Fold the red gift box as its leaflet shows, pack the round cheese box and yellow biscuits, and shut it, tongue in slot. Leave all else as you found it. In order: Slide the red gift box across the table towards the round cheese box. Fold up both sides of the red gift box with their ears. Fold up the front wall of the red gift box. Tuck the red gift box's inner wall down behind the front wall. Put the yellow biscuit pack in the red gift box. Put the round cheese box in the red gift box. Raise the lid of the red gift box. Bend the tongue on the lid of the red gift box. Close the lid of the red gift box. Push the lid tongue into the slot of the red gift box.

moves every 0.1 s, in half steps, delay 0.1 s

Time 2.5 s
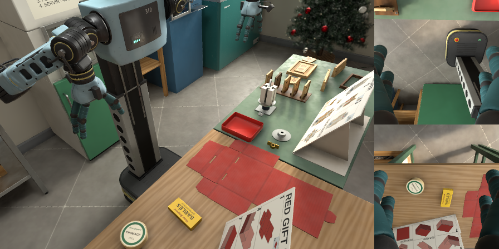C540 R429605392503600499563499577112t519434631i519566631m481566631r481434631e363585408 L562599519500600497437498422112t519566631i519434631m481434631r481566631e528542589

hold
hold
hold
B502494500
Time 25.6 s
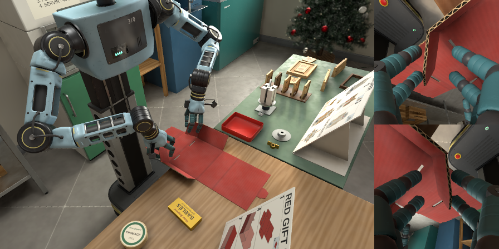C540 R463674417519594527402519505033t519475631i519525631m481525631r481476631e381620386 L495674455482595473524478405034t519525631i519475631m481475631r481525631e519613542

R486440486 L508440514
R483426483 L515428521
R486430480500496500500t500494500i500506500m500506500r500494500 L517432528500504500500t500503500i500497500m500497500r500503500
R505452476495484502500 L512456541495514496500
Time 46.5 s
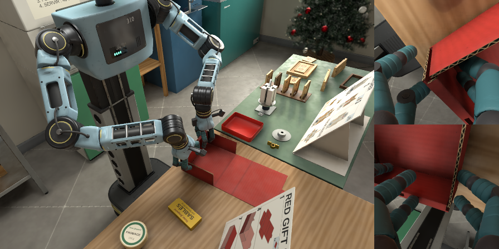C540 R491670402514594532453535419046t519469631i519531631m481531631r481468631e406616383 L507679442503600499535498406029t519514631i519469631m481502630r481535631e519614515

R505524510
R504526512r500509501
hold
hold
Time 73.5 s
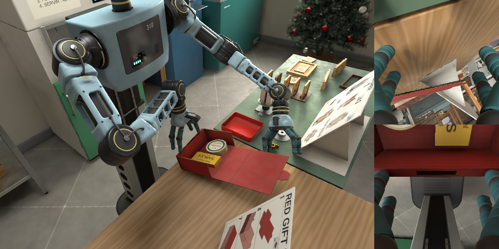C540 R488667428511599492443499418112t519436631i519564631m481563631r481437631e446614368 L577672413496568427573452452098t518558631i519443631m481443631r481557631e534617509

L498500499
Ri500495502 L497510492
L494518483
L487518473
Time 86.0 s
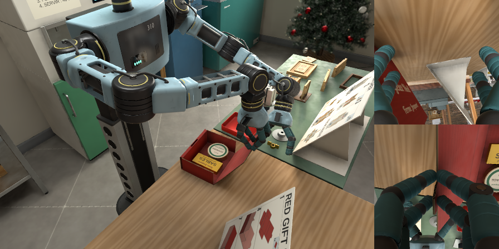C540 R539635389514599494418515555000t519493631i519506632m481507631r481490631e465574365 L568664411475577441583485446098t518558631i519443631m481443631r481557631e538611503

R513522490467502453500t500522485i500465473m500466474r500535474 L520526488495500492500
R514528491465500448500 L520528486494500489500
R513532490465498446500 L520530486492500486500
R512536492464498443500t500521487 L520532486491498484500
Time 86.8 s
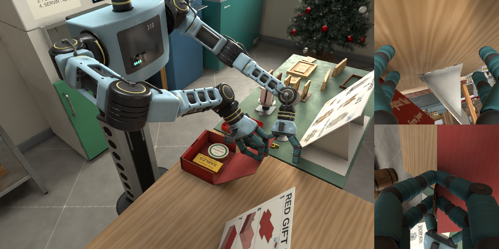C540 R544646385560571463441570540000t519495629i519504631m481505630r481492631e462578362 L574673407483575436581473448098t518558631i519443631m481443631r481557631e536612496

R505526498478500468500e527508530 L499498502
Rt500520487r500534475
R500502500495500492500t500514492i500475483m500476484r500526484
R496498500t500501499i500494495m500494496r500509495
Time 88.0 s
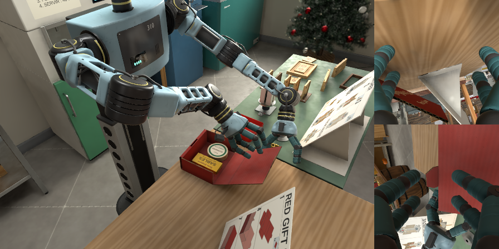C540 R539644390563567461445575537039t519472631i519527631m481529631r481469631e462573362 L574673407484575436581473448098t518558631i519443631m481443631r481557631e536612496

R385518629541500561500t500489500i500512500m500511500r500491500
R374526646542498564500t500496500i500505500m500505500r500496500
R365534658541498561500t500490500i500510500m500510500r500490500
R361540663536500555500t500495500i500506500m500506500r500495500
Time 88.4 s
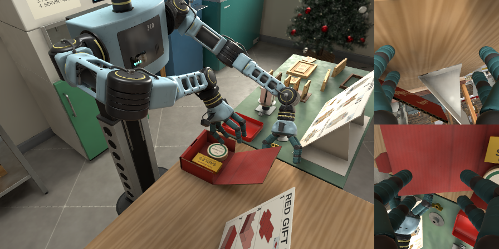C540 R524645405543586475428550549055t519464632i519535631m481535631r481464631e463571363 L574673407484575436581473448098t518558631i519443631m481443631r481557631e536612496

R361546658530500544500t500489500i500511500m500511500r500489500e536548546
R361552652522500532500t500495500i500506500m500506500r500494500
R366564641514500520500t500485500i500516500m500516500r500484500
R376572625t500494500i500507500m500507500r500493500
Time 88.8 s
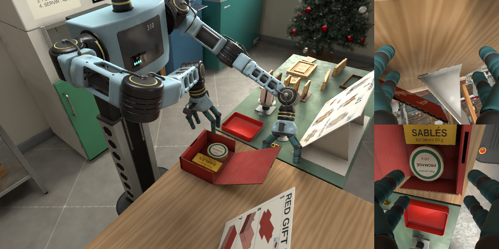C540 R501651432516598493418517555076t519453632i519546631m481546631r481454632e468578370 L575673407484575436581473448098t518558631i519443631m481443631r481557631e536612496

R406562592t499489499i500512499m500512499r500488499
R439542558
R468520528
R485508511t500498500i500503500m500503500
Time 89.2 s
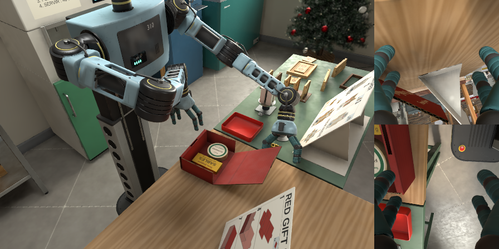C540 R485661448511599495418512556099t518442631i519557631m481557631r481443631e473587380 L574673407484575436581473448098t518558631i519443631m481443631r481557631e536612496

hold
hold
hold
R507510494 L495504502496500494500
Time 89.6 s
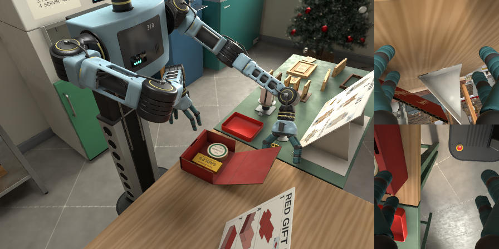C540 R483662450511599496418511556104t518440631i519560631m481560631r481440631e474588381 L575673407484575436581473448098t518558631i519443631m481443631r481557631e536612496

R514520486 L493508502493500491500
R515528484 L493508502494500489500
R511528489 L491504501
R505526493 L488486504502500501500
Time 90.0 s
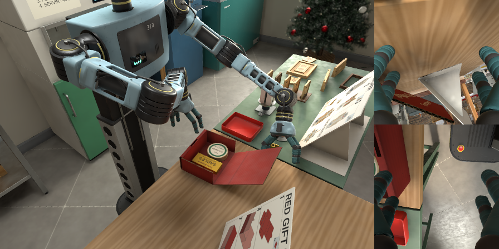C540 R485665448511599496418511556104t518440631i519560631m481560631r481440631e473589381 L574674407487574434579468449098t518558631i519443631m481443631r481557631e535614498

R501522498 L479466509506500511500
R498514499 L461440517512500520500
L442424527516500525500e515486538
L426426536518500526500
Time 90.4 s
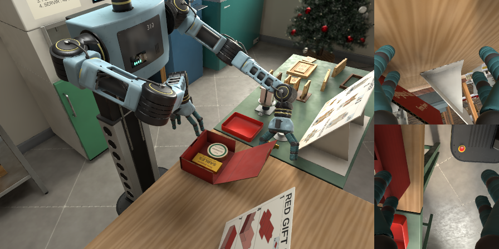C540 R486668448511599496418512556105t518439631i519560631m481560631r481439631e473591381 L571669409483575436581474448098t518558631i519443631m481442631r481557631e536613501

L414438544517502524500
Rr500501501 L406454549514502520500
L402466552511502517500
L411474553514500508500
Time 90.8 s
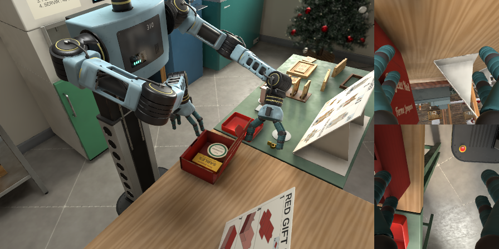C540 R486668448512599495418512556105t519439631i519560631m481560631r481439631e473591381 L560660414475577442584487447098t518558631i519443631m481443631r481557631e537612511

Rt500502500 L422478551518500498500
R499504497501498503500 L433484545524500492500
L438488538527500487500
Rt500502501 L442494533531500482500
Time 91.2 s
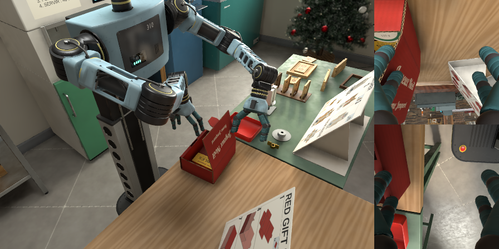C540 R486668448512599495418512555104t519440631i519560631m481560631r481439631e473591381 L547656422475582448584492447098t518558631i519443631m481446632r481557631e537610521

L443500529532500478500m500493499
Rr500501501 L449508527532500478500m500490498
Rr500502501 L454512525530498477500m500489498
L462518521525498480500m500490497
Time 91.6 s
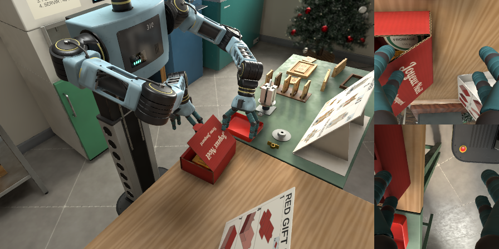C540 R486668448512599495417513555105t519439631i519560631m481560631r481439631e473591381 L538656428486592465584492446098t518558631i519443631m481447632r481557631e538608522

Rr500503501 L466522517522498481500m500491498
L474524511517500483500m500493498
L480522507513500488500
L486514503507500492500m500497499
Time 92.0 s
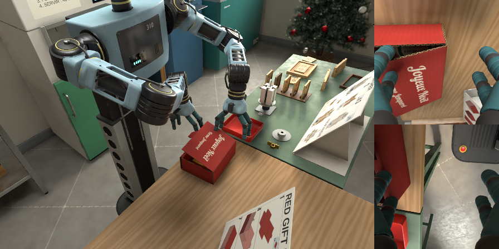C540 R486668448512599495417513555105t519439631i519560631m481560631r481439631e473591381 L533659431496597476583490446098t518558631i519443631m481439630r481557631e538609519

Lm500499499
Rr500503501 L496502500
Lm500501500
Rr500504501 Lm500501501
Lm500502501
Rr500504500 Lm500503501
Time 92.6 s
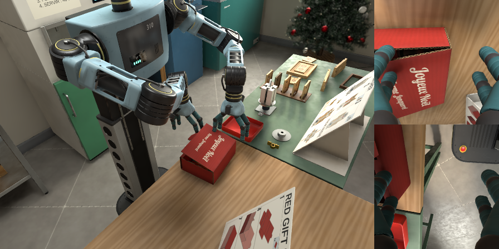C540 R486668448512599495417513555104t519440631i519560631m481560631r481439631e473591381 L532660431498598478583490445098t518558631i519443631m481439630r481557631e538609518

Rt500502501
L498502499m500504501
L499504497m500504501
Rr500503501
L498502499501500498500m500504501
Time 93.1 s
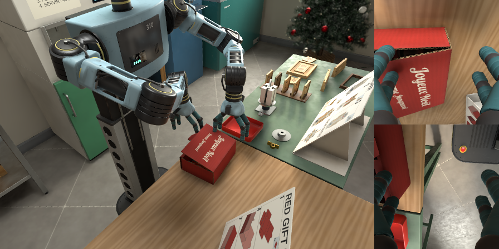C540 R486668448512599495417513555104t519440631i519560631m481560631r481441631e473591381 L532661431498598478583490445098t518558631i519443631m481441630r481557631e538609517

Rr500502501
Lm500503501
Rr500502501 L500500500
Rt500502500
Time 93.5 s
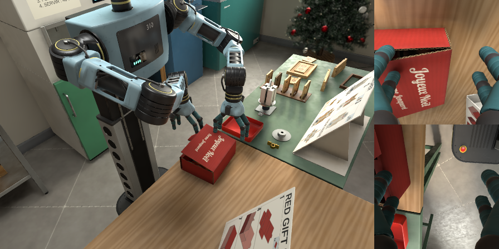C540 R486668448512599495417513555104t519440631i519560631m481560631r481440631e473591381 L532661431498598478583489445098t518558631i519443631m481443631r481557631e538609517

R500504500 L501510498511500515500t500497501i500503501m500504501r500497501
L501524498532500545500t500493501i500509501m500509501r500491501
Rr500501501 L501534498545500565500t500491502i500513502m500513502r500487502
L499534497546500569500t500491501i500514501m500514501r500487501
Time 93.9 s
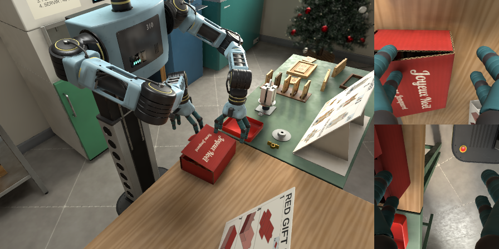C540 R486668448512599495417513555104t519440631i519560631m481560631r481440631e473591381 L532663431486598488583505445090t518553632i519448632m481447632r481552632e538610514

R497502501 L496524499534500556500t500494500
R492500503 L494514500521500534500t500493500i500509500m500510500r500492500
R481500505 L493506502t500494499i500506499m500508499r500494499
R466500506 Lt500492499i500509499m500510499r500491499
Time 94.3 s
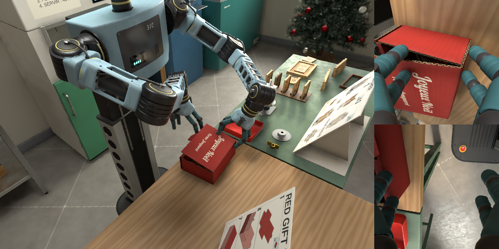C540 R486668448512599495417512555103t519441631i519560631m481560631r481440631e473591381 L532667431458590505577539449068t518544632i519460633m481458633r481541633e537611501

R453500499t500499500 L494500504t500503499i500493499m500495499r500506498
R449496489r500500499 Li500491499m500491499r500508498
R451488477r500499499 L495500502499500497500m500489499r500510498
R457474466 Lm500492498r500504499
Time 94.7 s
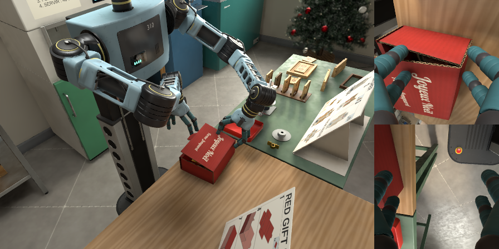C540 R480668448511599496417511555104t519440631i519560631m481560631r481441632e472591380 L531667431457590506576540449069t518544631i519459632m481458632r481543631e537611501

R467470468r500499500 L498500499m500495499
Re492478476 Lr500499501
R489488489
Lm500500501
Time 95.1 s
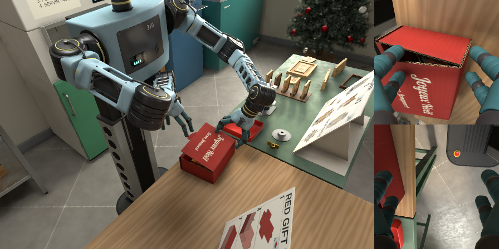C540 R475664443511599496417511555104t519440631i519560631m481560631r481440631e470589375 L531667431457590506577539449075t518546631i519454631m481451630r481547631e537611501

Lm500501500
hold
Lm500502501
Lm500503501
L497500501m500504501
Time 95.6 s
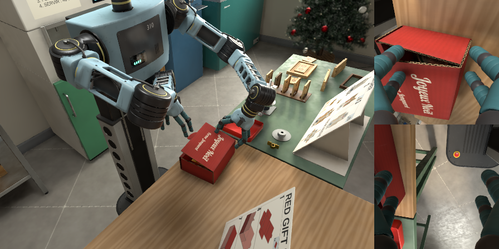C540 R474664443511599496417511555104t519440631i519560631m481560631r481440631e470588375 L531667431457590506577539449075t518546631i519454631m481450631r481546631e537611501

R499490497 L495500502499498497500
R502482494502498501500 L493502506m500505501
R505484491 L492502505497498497500m500505500
R511490489 L493500506
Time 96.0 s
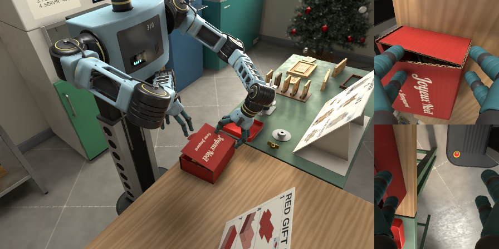C540 R475662442510599496417511555104t519440631i519560631m481560631r481440631e470587374 L531667432458591505577539450075t518546631i519454631m481453631r481546631e537611502

R513500490 L494500504497500497500
R513504490 L497500503499500497500
R510510491
R509512493 L497500501
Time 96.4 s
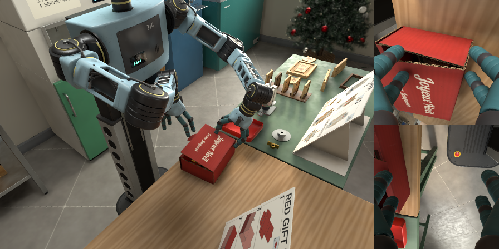C540 R477662440510599497417510554104t519440631i519560631m481560631r481440631e469586372 L530667432459591504578537449075t518546631i519454631m481455631r481546631e537612503

R507514494
R506514496 L497500501499500497500
R504512495t500499500
R504510495 L496500500497500497500m500499500
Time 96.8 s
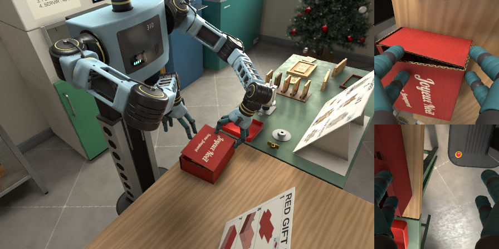C540 R478664440510599497417510554104t519440631i519560631m481560631r481440631e468587372 L530667432460591504578536449075t518546631i519454631m481456631r481546631e537612504

R503508497 Lm500498500
R501504498
hold
Rt500499499
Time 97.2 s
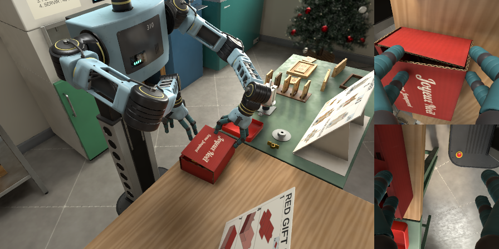C540 R479665439510599497417510554104t519440631i519560631m481560631r481440631e468587372 L530667432461592503579535449075t518546631i519454631m481454631r481547631e537612504

Lr500499499
hold
Lr500498499
Lr500498500
hold
L497498501
hold
Rt500498500
hold
Lr500498501
hold
Lr500497501
L498498499502500501500
R500498500 L498498499503500503500
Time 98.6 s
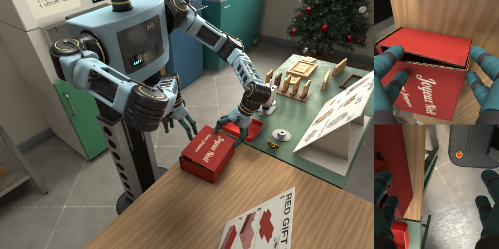C540 R479665439510599497417510554104t519440631i519560631m481560631r481440631e468587372 L530667433461592503579535449075t518546631i519454631m481454631r481547631e537612504

hold
R501498498 L498498499r500497500
R501500498t500499500
R501502498 L497498501499500497500r500497500
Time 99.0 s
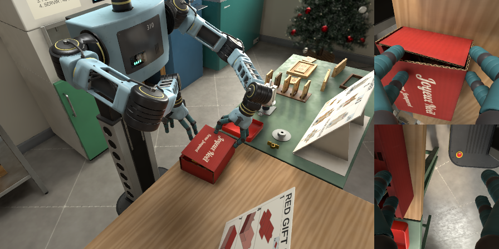C540 R479665439510599497417510554105t519439631i519560631m481560631r481440631e468587372 L530667432459591504578537450075t518546631i519454631m481454631r481546631e537612504

R501502498 L496500500
R501504498 L496502500498500495500r500497500
R501504498 L496502500498500495500
hold
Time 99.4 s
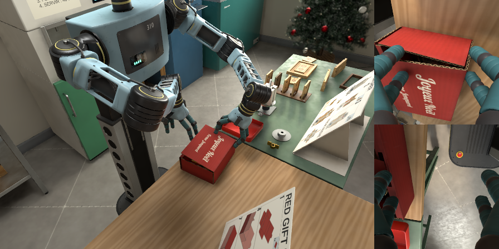C540 R480666439510599497417510554104t519440631i519560631m481560631r481440631e468587372 L530667432461592503579535449076t518546631i519454631m481454631r481546631e537612504

R501502498 L497500503497500497500
Rt500499499 L497500501497500497500
L497500501497500497500
R498502499 L496502500496500494500
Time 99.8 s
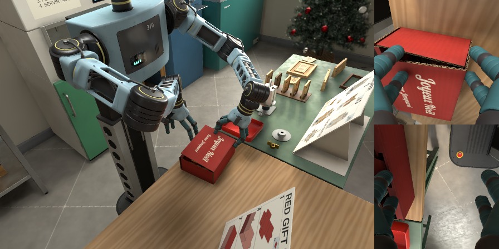C540 R480666438510599497417510554103t519441631i519560631m481560631r481440631e468587372 L530667432463593502580533449075t518546631i519454631m481454631r481546631e537612505

hold
Rt500497499 L495502502
L497502501497500497500r500498500
Rt500496499 L497502501
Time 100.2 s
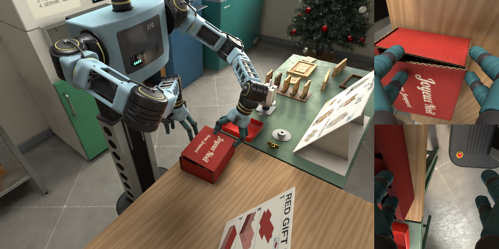C540 R480666438510599497417510554103t519441631i519560631m481560631r481440631e468587372 L530667433465594500580530449076t518546631i519454631m481454631r481545631e537612506

hold
Lm500501501
Rt500496499 L497500501501502498500r500499500
hold
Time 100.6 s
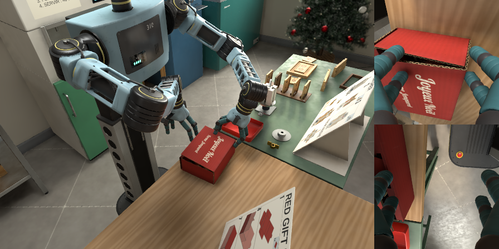C540 R480666438510599497417510554103t519441631i519560631m481560631r481440631e468587372 L530668433465594499580530449076t518546631i519454631m481454631r481545631e537612507

Rt500496499
Rt500496499
R495500507
R486500518t500496499 L497502503497498497500
R485504528500498500500 L499502504496498494500r500499500
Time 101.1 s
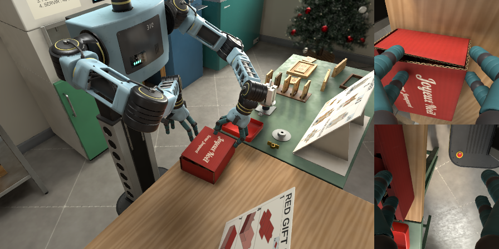C540 R480666439510599497417510554104t519440631i519560631m481560631r481440631e468587372 L530668433466594500580530448076t518546631i519454631m481454632r481546631e537612506

R491508533t500498499 L499502504494498493500
R505520532t500502500 L497502503495498492500m500501500
R520534527t500503501 L497504503495500492500m500501499
R522536521 L495504502495500490500r500501500
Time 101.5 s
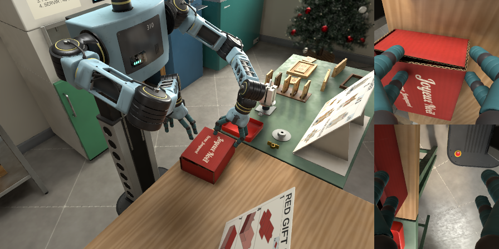C540 R478667442510599497416510554107t519437630i519560631m481560631r481440631e470590375 L530668433468595498582527449076t518546631i519454631m481454632r481546631e537612509

R516526513 L495504502495500492500
L495504502495500492500
L495504502495500492500
L495504502495500492500
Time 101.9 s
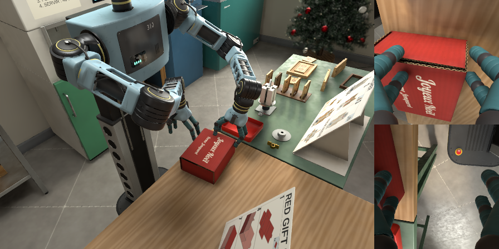C540 R482672446510599497416510554105t519439631i519560631m481560631r481440631e471593379 L530669433472596495583521448076t518546631i519454631m481454631r481546631e537612510

L495506502495500492500
L495506502497500492500m500501501
hold
hold
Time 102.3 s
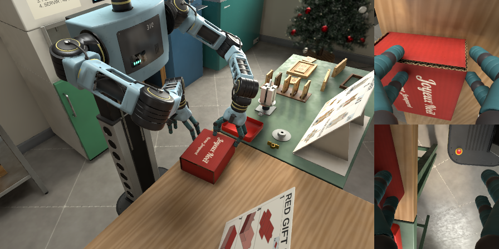C540 R482672446510599497416510554105t519439631i519560631m481560631r481440631e471593379 L529669433476597492584516448076t518546631i519454631m481454630r481546631e537612512

Lm500500501
hold
Lm500500502
hold
R495496502 L503496499501500498500t500504500i500496500m500495501r500504500
R487490506 L513480494504500501500
R483474504498498499500t500499500i500501500m500501500r500499500 L519460495503500503500t500508500i500492500m500489500r500507500
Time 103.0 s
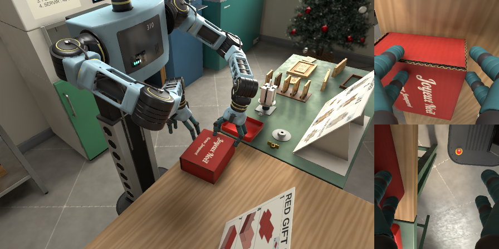C540 R482672446510599497416510554105t519439631i519560631m481560631r481440631e471593379 L529669434477597492584516448076t518546631i519454631m481454631r481546631e537612512

R484452498e504470489 L520440499503500503500m500490500r500506500
R482428485t500497500i500503500m500503500r500497500e499454474 L517426511501500503500t500509500i500490500m500490499r500509500
R481408471500500500500 L518416526m500495499
R475400454t500497500i500503500m500503500r500497500 L520406542t500510500i500489500m500492499r500510500
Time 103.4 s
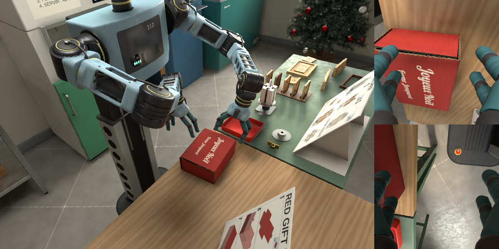C540 R480666445511599497416511553107t519438631i519562631m481562631r481438631e471589378 L533661433475597493584518448093t518555631i519446631m481443632r481554631e539609512

R469402436i500502500r500498500 L522398554
R464414422t500498500i500503500m500502500r500497500 L518406554t500506500i500494500m500494500r500507500
R461428414i500502500r500498500 L512426546
R466448427m500501500 L505452530
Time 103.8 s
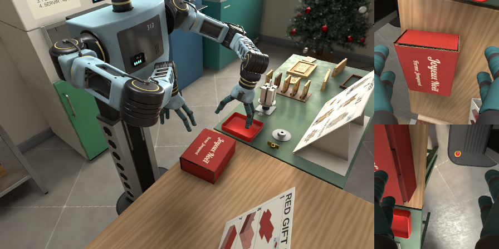C540 R476651437511599497416511553112t519435631i519565631m481565631r481435631e466580367 L536646441475597493584518448112t518565631i519435631m481435631r481564631e542603519

R477470450
hold
hold
hold
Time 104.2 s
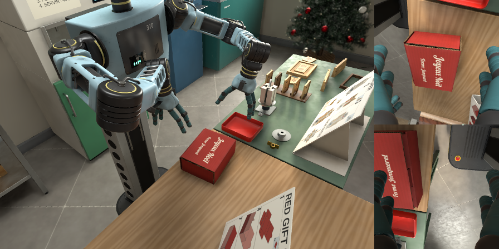C540 R472645427511599497416511553112t519434631i519566631m481566631r481434631e458575358 L537640444475597493584518448112t518566631i519434631m481434631r481566631e542601522

hold
L497498501
hold
hold
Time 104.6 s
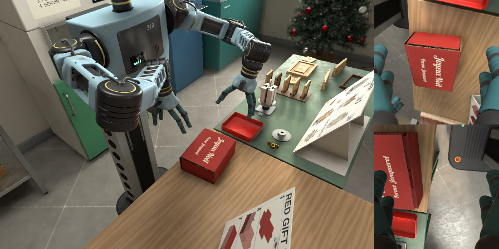C540 R472644427510599497416510553112t519434631i519566631m481566631r481434631e458574358 L537640445474596494583519448112t518566631i519434631m481434631r481566631e542600521

hold
hold
hold
hold
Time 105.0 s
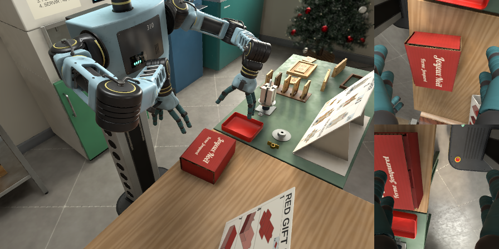C540 R472644427510599497416510553112t519434631i519566631m481566631r481434631e458574358 L537640445474596494583519448112t518566631i519434631m481434631r481566631e542600522

hold
